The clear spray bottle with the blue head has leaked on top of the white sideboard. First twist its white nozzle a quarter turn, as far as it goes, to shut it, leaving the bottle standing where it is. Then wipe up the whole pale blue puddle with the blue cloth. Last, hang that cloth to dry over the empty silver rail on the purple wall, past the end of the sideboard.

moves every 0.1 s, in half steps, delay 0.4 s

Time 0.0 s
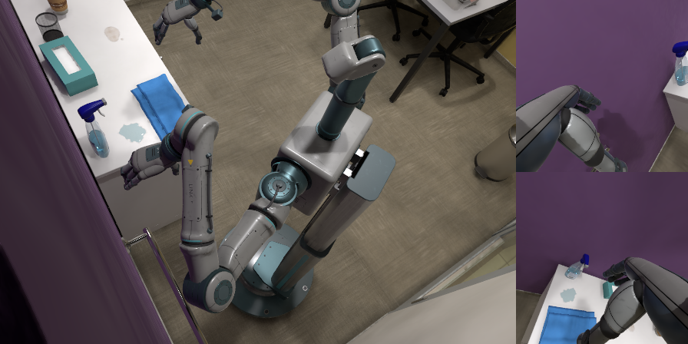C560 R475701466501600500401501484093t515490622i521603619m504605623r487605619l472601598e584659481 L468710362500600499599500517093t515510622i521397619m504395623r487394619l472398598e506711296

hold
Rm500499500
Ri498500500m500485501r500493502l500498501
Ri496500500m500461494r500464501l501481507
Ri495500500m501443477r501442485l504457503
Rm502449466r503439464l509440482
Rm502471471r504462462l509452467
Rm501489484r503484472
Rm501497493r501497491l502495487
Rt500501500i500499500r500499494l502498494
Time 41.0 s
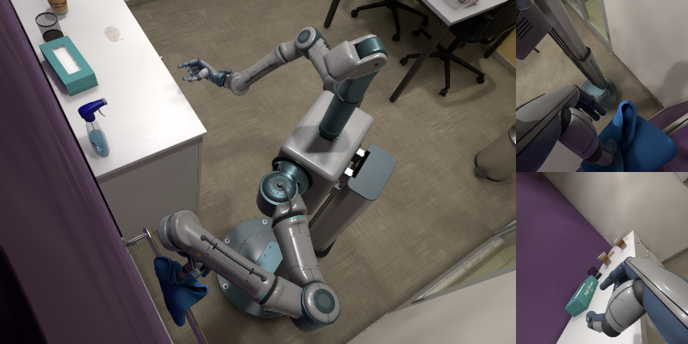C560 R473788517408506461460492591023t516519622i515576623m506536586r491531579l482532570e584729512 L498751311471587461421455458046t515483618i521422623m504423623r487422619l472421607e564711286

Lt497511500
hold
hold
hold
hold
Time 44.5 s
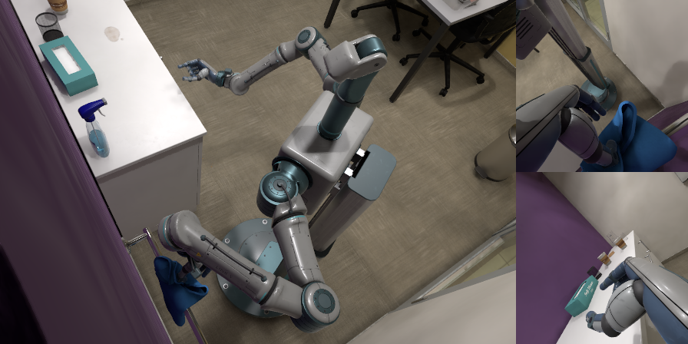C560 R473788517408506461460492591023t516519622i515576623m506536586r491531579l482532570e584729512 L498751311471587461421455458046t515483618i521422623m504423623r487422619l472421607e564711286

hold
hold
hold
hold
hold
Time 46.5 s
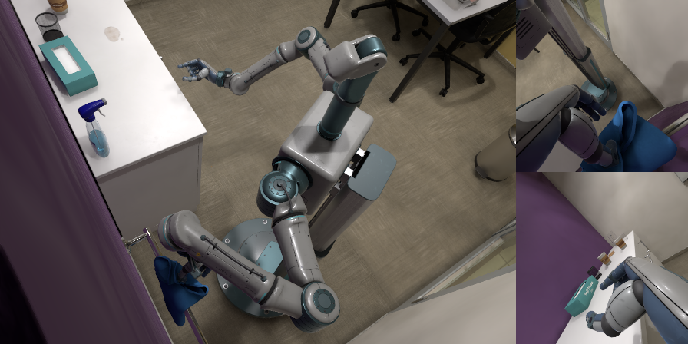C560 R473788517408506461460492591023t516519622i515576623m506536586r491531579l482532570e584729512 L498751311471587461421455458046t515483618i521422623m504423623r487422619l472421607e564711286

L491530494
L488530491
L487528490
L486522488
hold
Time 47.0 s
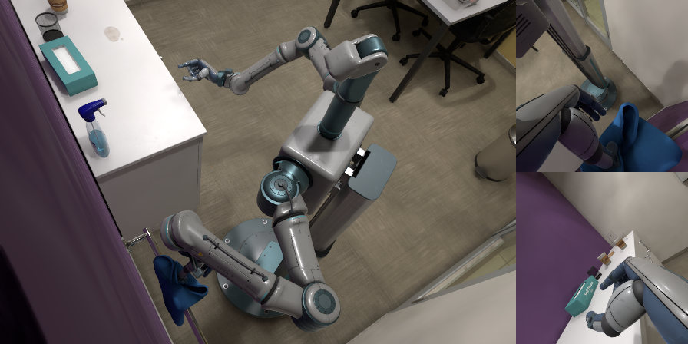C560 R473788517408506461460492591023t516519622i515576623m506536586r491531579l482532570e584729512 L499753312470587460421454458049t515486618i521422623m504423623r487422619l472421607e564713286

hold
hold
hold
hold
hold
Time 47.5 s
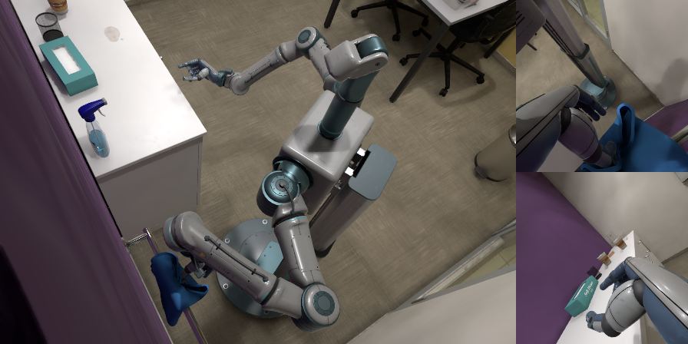C560 R473788517408506461460492591023t516519622i515576623m506536586r491531579l482532570e584729512 L499756312469586460422453459047t514485618i521422623m504423623r487422619l472421607e565716286

Lt501510500
hold
hold
Lt501510500
hold
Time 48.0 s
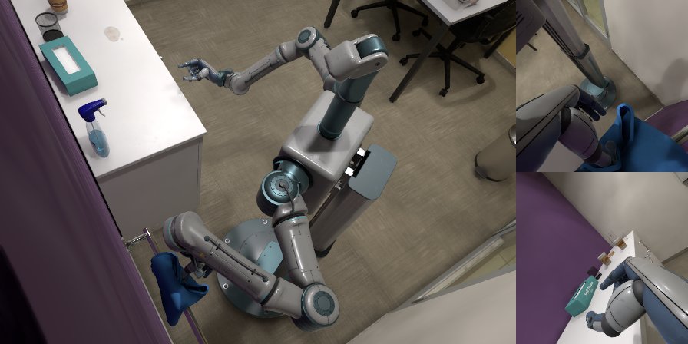C560 R473788517408506461460492591023t516519622i515576623m506536586r491531579l482532570e584729512 L499756312470587460422454459047t514484618i521422623m504423623r487422619l472421607e565716286

Lt502510500
hold
hold
hold
hold
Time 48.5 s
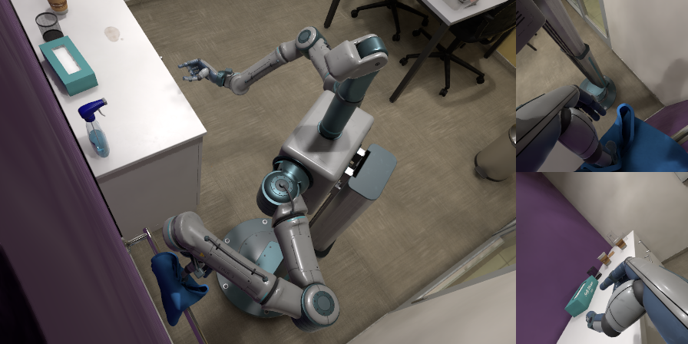C560 R473788517408506461460492591023t516519622i515576623m506536586r491531579l482532570e584729512 L499756312470587460421454459047t514484618i521422623m504423623r487422619l472421607e565716286

Lt502510500
hold
hold
hold
hold
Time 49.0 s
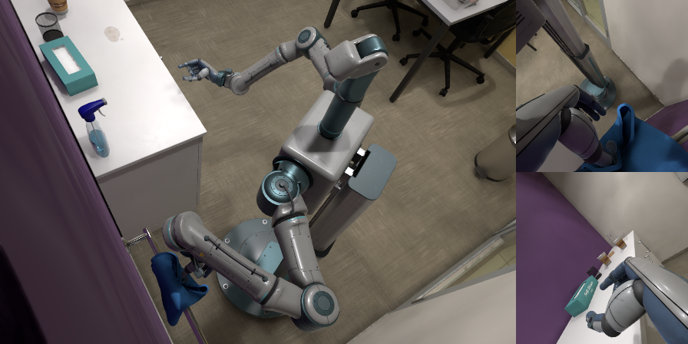C560 R473788517408506461460492591023t516519622i515576623m506536586r491531579l482532570e584729512 L499756312470587460421454459047t514484618i521422623m504423623r487422619l472421607e565716286

Lt502510500
hold
hold
hold
hold
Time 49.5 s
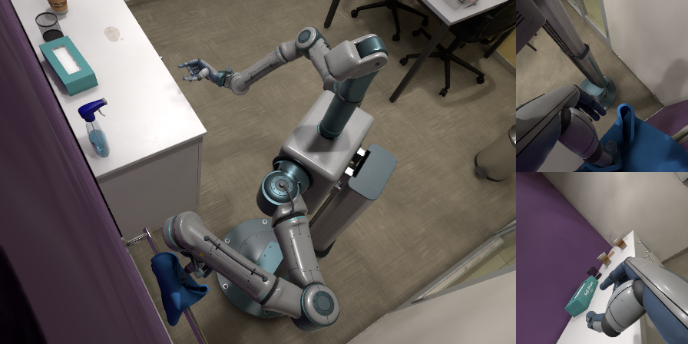C560 R473788517408506461460492591023t516519622i515576623m506536586r491531579l482532570e584729512 L499756312470587460421454459047t515484618i521422623m504423623r487422619l472421607e565716286

hold
hold
hold
hold
Lt503510500
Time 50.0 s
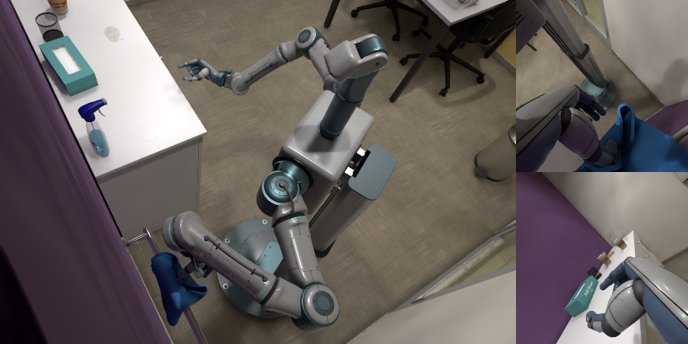C560 R473788517408506461460492591023t516519622i515576623m506536586r491531579l482532570e584729512 L499756312470587460421454459047t515484618i521422623m504423623r487422619l472421607e565716286

hold
hold
hold
Lt502510500
hold
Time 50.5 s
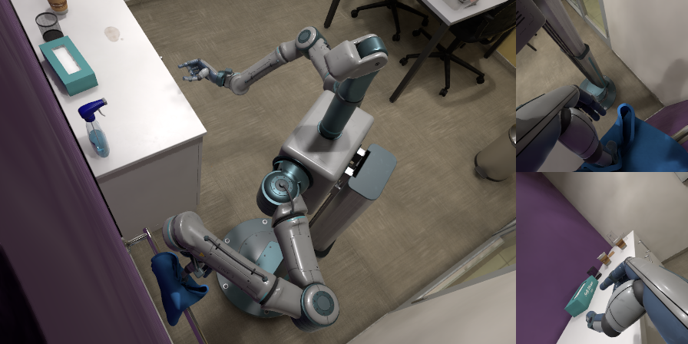C560 R473788517408506461460492591023t516519622i515576623m506536586r491531579l482532570e584729512 L499756312470587460421454459047t515484619i521422623m504423623r487422619l472421607e564716286

hold
hold
hold
hold
hold
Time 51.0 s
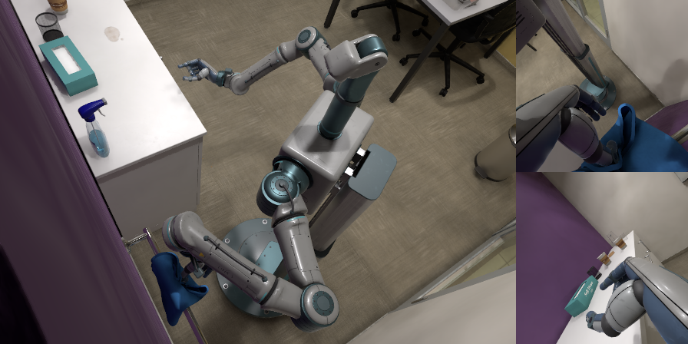C560 R473789517408506461460492591023t516519622i515576623m506536586r491531579l482532570e584729512 L499756312470587460421454459047t515484619i521422623m504423623r487422619l472421607e564716286

hold
hold
hold
Lt501510499
hold
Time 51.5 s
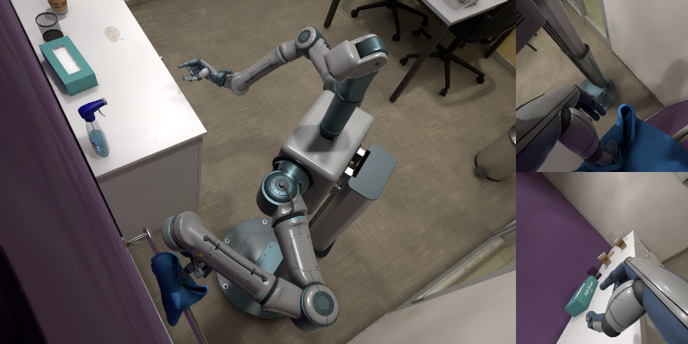C560 R473789517408506461460492591023t516519622i515576623m506536586r491531579l482532570e584729512 L499756312470587460421454459047t515484619i521422623m504423623r487422619l472421607e564716286

Lt501510500
hold
hold
hold
hold
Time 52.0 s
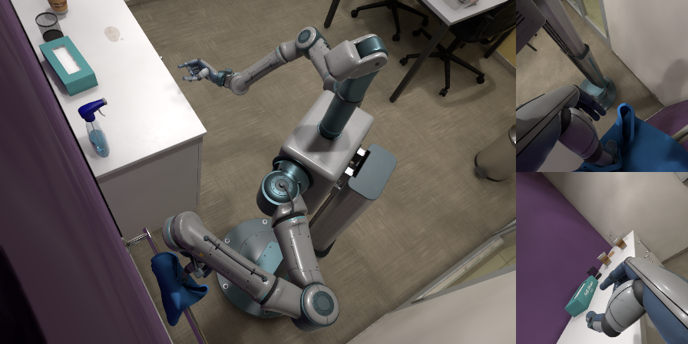C560 R473788517408506461460492591023t516519622i515576623m506536586r491531579l482532570e584729512 L499756312470587460421454459046t515484618i521422623m504423623r487422619l472421607e564716286

hold
hold
hold
hold
hold
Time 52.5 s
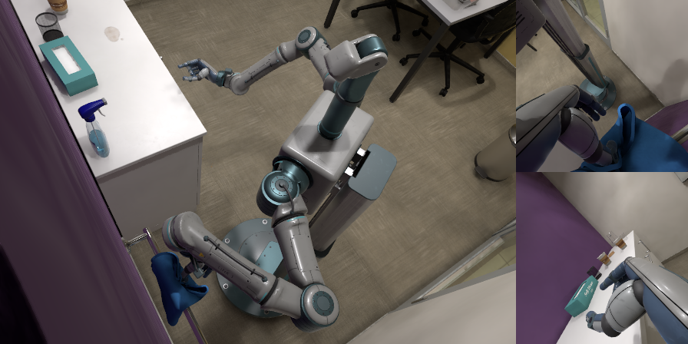C560 R473788517408506461460492591023t516519622i515576623m506536586r491531579l482532570e584729512 L499756312470587460421454459047t515484619i521422623m504423623r487422619l472421607e564716286

hold
L499506498506498488500
L508500511507498482500
L515486531509498476500
L520468550510498473500t499506499
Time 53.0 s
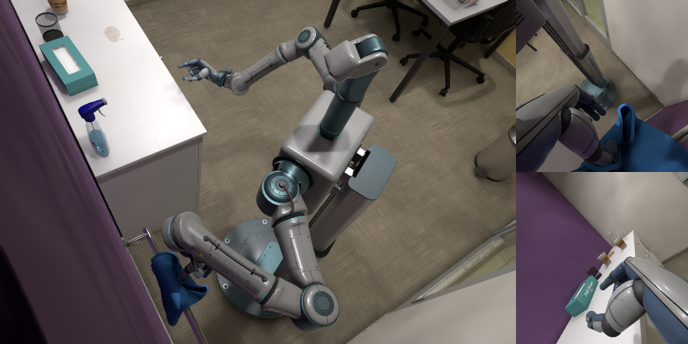C560 R473788517408506461460492591023t516519622i515576623m506536586r491531579l482532570e584729512 L499756312470587460421454459047t515484619i521422623m504423623r487422619l472421607e564716286

L520454560508498474500
L516446558506498478500t498495502
L507440550505500484500t499490503
L502436543504500489500t499489503
L502434543504500492500
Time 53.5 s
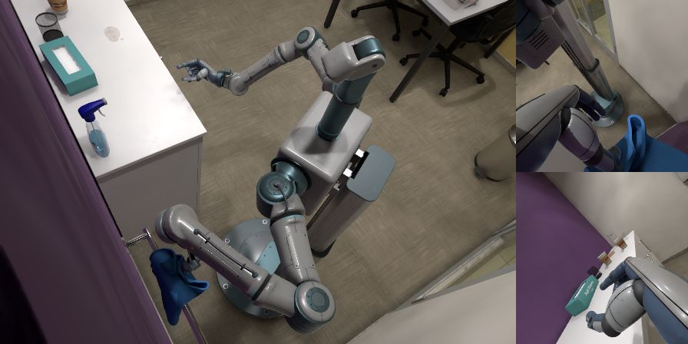C560 R472788516408506461460491591023t516519622i515576623m506536586r491531579l482532570e584729512 L503753318483592464416468456055t516493619i521422623m504423623r488422619l472421607e560706286

L502436543504500492500t500497501
L501448534502500493500
L501462524501498494500
L500480513
L500494503502500499500
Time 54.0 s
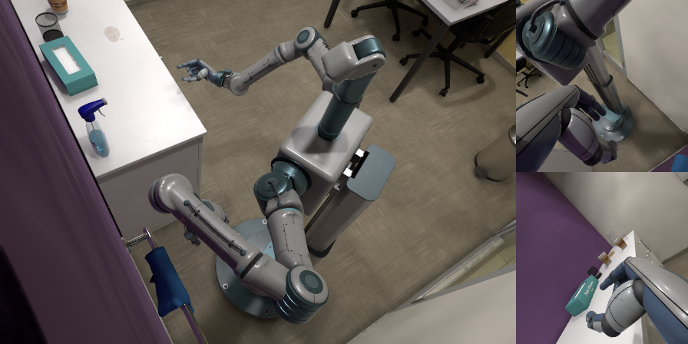C560 R472789517408506461460491591023t516519622i515576623m506536586r491531579l482532570e584729512 L506735333496595468413481455045t515482622i521422623m504423623r488422619l472421607e551690289

hold
hold
hold
hold
hold
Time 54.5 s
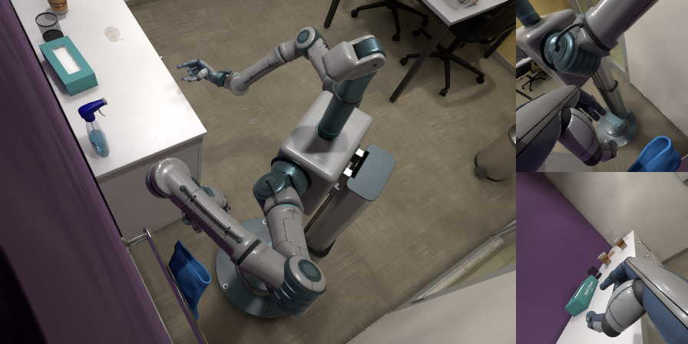C560 R472789517408506461460492591023t516519622i515576623m506536586r491531579l482532570e584729512 L506728338499595469413484454045t515483622i521422623m504423623r488422619l472421607e548683292

hold
hold
hold
hold
hold
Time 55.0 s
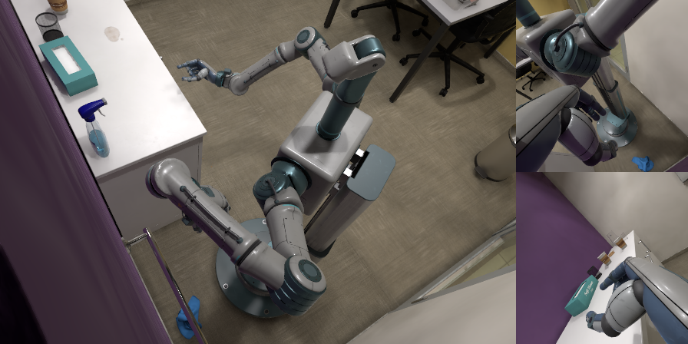C560 R472789517408506461460492591023t516519622i515576623m506536586r491531579l482532570e584729512 L506728338499595469413484454045t515483622i521422623m504423623r488422619l472421607e548683292

hold
hold
R523500508 L498500497505500506500t500502500i500498500m500497500r500497500l500497499
R552500516 L495500496512500513500
R583500525 L495494496517502523500t500502500i500498500m500498500r500498500
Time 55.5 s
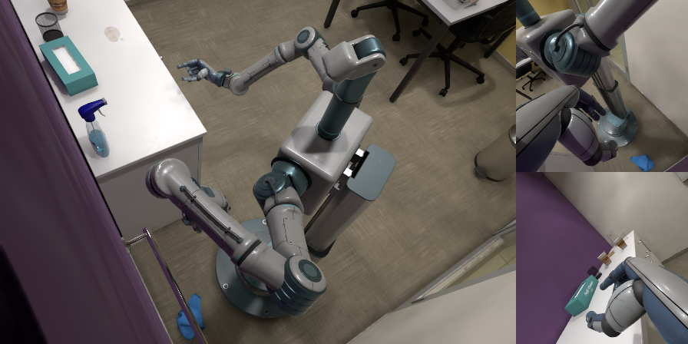C560 R472789517408506461460492591023t516519622i515576623m506536586r491531579l482532570e584729512 L506728338499595469413484454045t515483622i521422623m504423623r488422619l472421607e548683292

R604500533 L493488498519502529500l501500500
R615500537 L491482502519502533500l501502501
R611500535 L490478507519504533500
R587500527e576494499 L493480508515504527500l499500500e508554487
R563500521 L495486506509502518500l499499500e496546488
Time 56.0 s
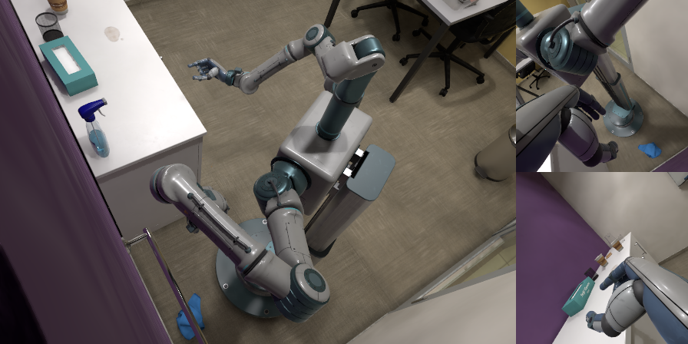C560 R486789521408507461461492592023t516519622i515576623m506536586r491531579l482532570e592727514 L504728337487597478414478453049t515484622i521420623m504420623r487419619l472418606e552689289

R533502511 L496494505504500509500e492528493
L498498501
hold
R500500500
hold
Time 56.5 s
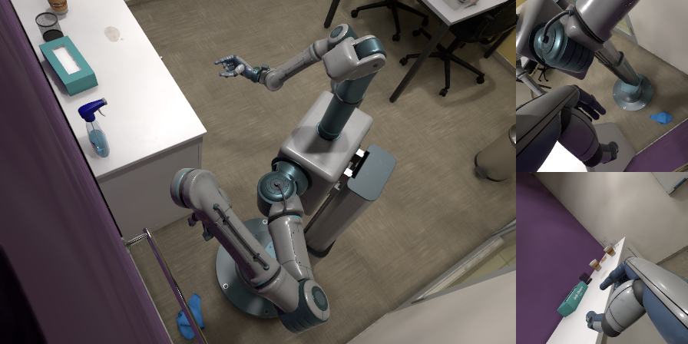C560 R509789528408507461461492592023t516519622i515576623m506536586r491531579l482532570e613724514 L501723339464593492420465451050t515485622i521420623m504420623r487419619l472419606e556703285

R500504500 L500504500
R500510500e497508500 L500510500e500510500
R500516500e500516500 L498516501e500518500
R500522500e502524499 L500522500e500524500
R500528500e500530500 L500528500e500528500
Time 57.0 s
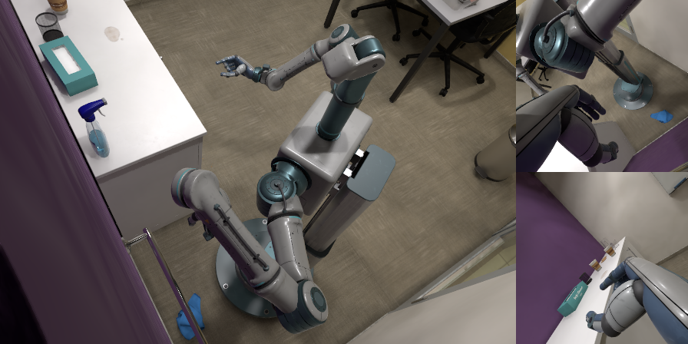C560 R510789528408506461460492591023t516519622i515576623m506536586r491531579l481532570e614724514 L501723339464593492420465451050t515485622i521420623m504420623r487419619l472418606e555704285

R500534500e500534500 L500534500e500534500
R499540498e500542500 L500540500e500542500
R498546501e500546500 L500546500e500546500
R498550501e496548501 L500550500e502550499
R500556500e491550502 L500556500e502554499
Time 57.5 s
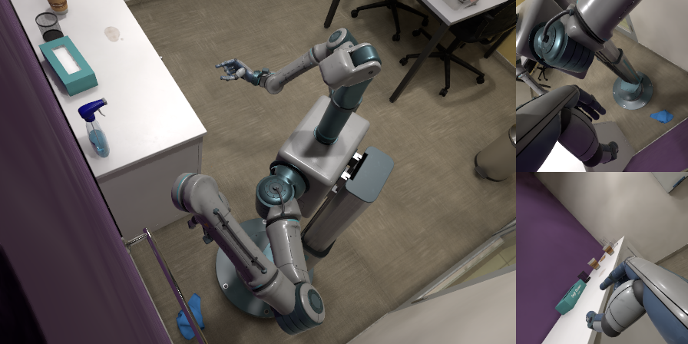C560 R510795528408506461460492591023t516519622i515576623m506536586r491531579l482532570e614729514 L501729339464593492420465451050t515485622i521420623m504420623r487419619l472418606e555710285

R500552500e496548501 L500552500e502550499
R500546500e500546500 L500546500e500546500
R501544502e500546500 L500546500e500546500
R501544502e500546500 L500544500e500546500
R500546500e500548500 L500546500e500546500
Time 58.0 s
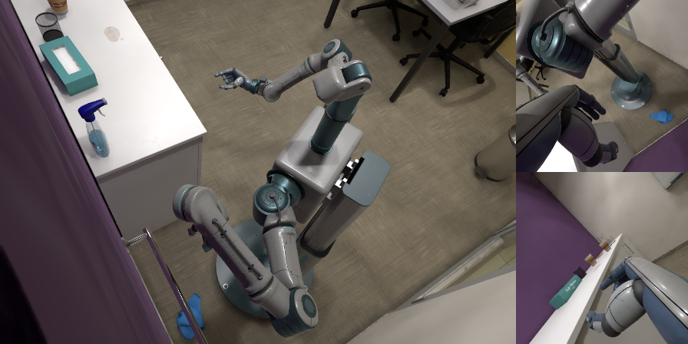C560 R510809528408506461460492591023t516519622i515576623m506536586r491531579l481532570e613741514 L501743339464593493420465451050t515485622i521420623m504420623r487419619l472418606e555723285

R500546500e500546500 L500546500e500546500
R500546500e498546501 L500546500e502546499
R500542500e500544500 L500542500e500542500
R500544500e500544500 L500542500e500542500
R500540500e500542500 L500540500e500542500
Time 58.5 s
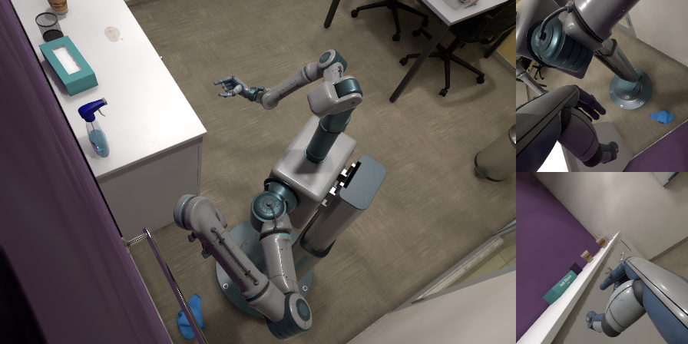C560 R510821528408506461460492591023t516519622i515576623m506536586r491531579l482532570e613754514 L501755339464593492420465451050t515485622i521420623m504420623r487419619l472418606e555735285

R500544500e500544500 L500544500e500544500
R500542500e500544500 L500542500e500542500
R500544500e500544500 L500544500e500544500
R500542500e500544500 L500544500e500544500
R500544500e500544500 L500544500e500544500
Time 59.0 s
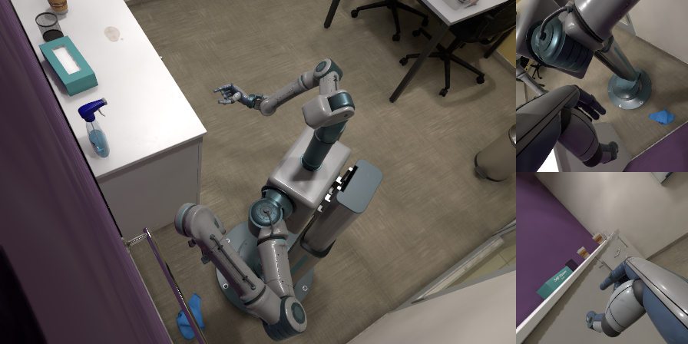C560 R510832528408506461460492591023t516519622i515576623m506536586r491531579l481532570e613766514 L501766339464593492420465451050t515485622i521420623m504420623r487419619l472418606e555747285

R500542500e500542500 L500540500e500542500
R500544500e500546500 L500544500e500544500
R500544500e500544500 L500546500e500544500
R500542500e500542500 L500542500e500542500
R500542500e500542500 L500540500e500542500
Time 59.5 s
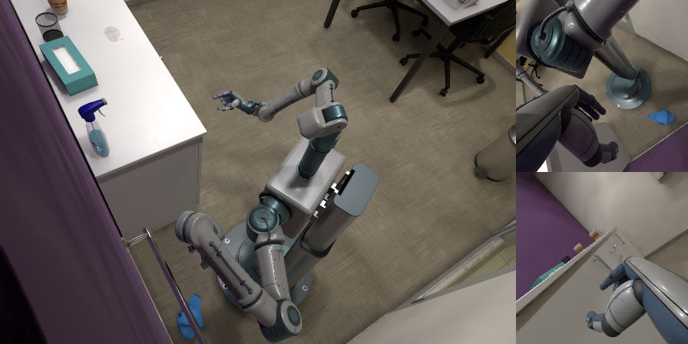C560 R510845528408506461460492591023t516519622i515576623m506536586r491531579l482532570e613778514 L501779339464593492420465451050t515485622i521420623m504420623r487419619l472418606e555759285

R500542500e500544500 L500542500e500544500
R500546500e500546500 L500546500e502546499
R500542500e500544500 L500544500e500542500
R500540500e500542500 L500540500e500540500
R500540500e500540500 L500540500e500540500
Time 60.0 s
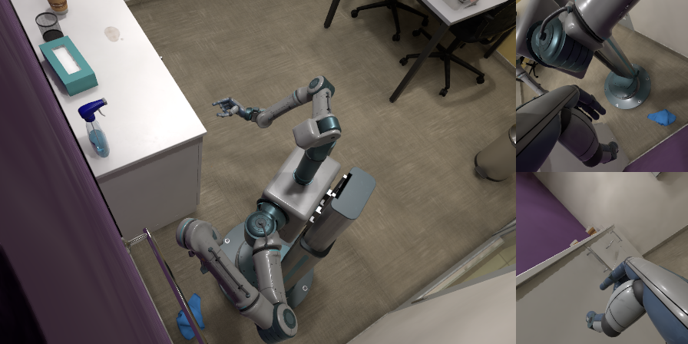C560 R510857528408506461460492591023t516519622i515576623m506536586r491531579l481532570e613790514 L501791339464593492420465451050t515485622i521420623m504420623r487419619l472418606e555771285

R500542500e500542500 L500542500e500542500
R500544500e500544500 L500542500e500544500
R500544500e500544500 L500542500e500544500
R500544500e500544500 L500544500e500544500
R500544500e500546500 L500546500e500546500
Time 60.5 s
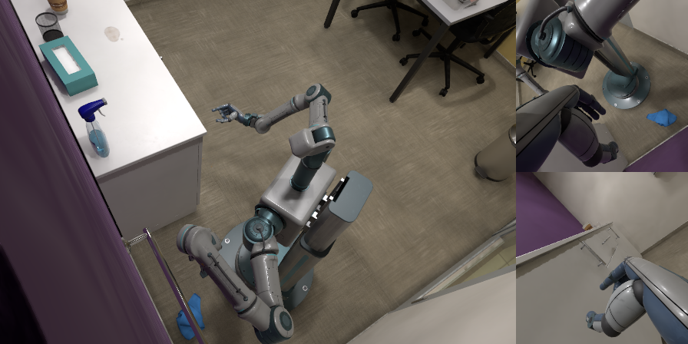C560 R509868528408506461460492591023t516519622i515576623m506536586r491531579l482532570e613801514 L501802339464593492420465451050t515485622i521420623m504420623r487419619l472418606e555782285

R500542500e502546499 L500544500e500544500
R500538500e502540499 L500540500e500538500
R501536502e500534500 L500534500e500534500
R502530499e504534499 L500528500e501530502
R500522500e509528498 L500520500e501524502
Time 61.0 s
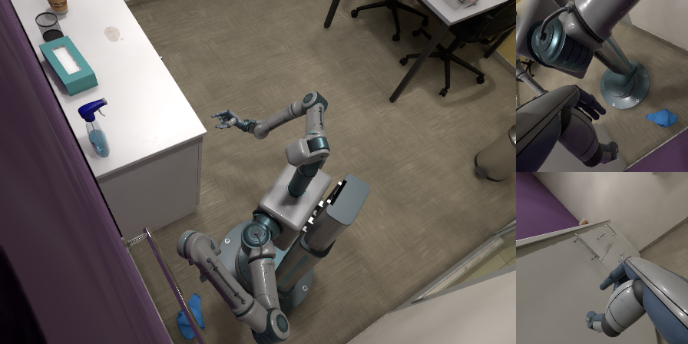C560 R509879528408506461460492591023t516519622i515576623m506536586r491531579l482532570e613813514 L501813339464593492420465451050t515485622i521420623m504420623r487419619l472418606e555795285

R500514500e503516500 L500514500
R499506498e500508500 L500508500
hold
L500502500
hold
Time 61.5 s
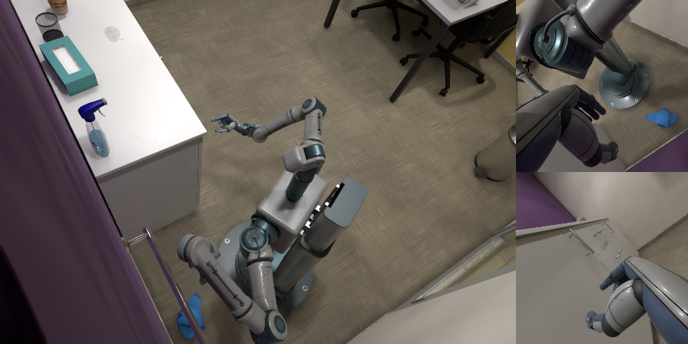C560 R510888528408506461461492592023t516519622i515576623m506536586r491531579l482532570e614823514 L501822339464593493420465451050t515485622i521420623m504420623r487419619l472418606e555803285

hold
R500506500 L500506500
R500520500e497518500 L500520500e502520499
R500536500e497534500 L500536500e502536499
R501548502e493542500 L500546500e502546499
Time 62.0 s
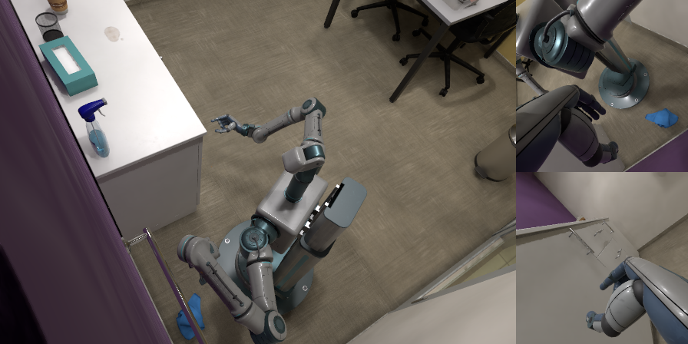C560 R509888528408506461460492591023t516519622i515576623m506536586r491531579l482532570e614824514 L501822339464593492420465451050t515485622i521420623m504420623r487419619l472418606e555804285

R501546502e496542501 L500546500e502544499
R500540500e498540501 L500540500e500540500
R500534500e504540499 L500534500e500538500
R500522500e510532500 L500522500e498526501
L500508500e501508502
